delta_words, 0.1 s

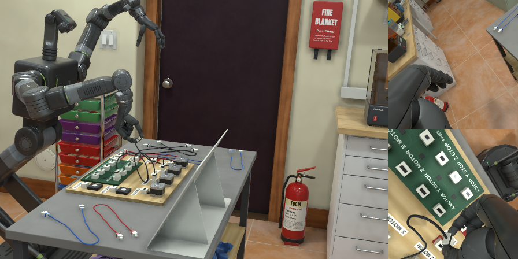R -181 516 1843, 70 71 8, -72 70 6, 6, tips 14 33 123, 16 62 125, 6 45 63, -10 43 56, -22 42 50. L -201 236 2484, 0 100 0, -97 0 24, 96, tips 15 12 123, 21 -106 124, 4 -106 125, -13 -107 122, -28 -104 102. Base. Camera 1498, 1 25 97, 100 -5 0

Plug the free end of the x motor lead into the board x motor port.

R left 7 down 7 near 4 tipnear 15 ccw 11 tipright 2 close 6t502511497i502489497m500500500r500499500l500500500 L right 0 B500500500
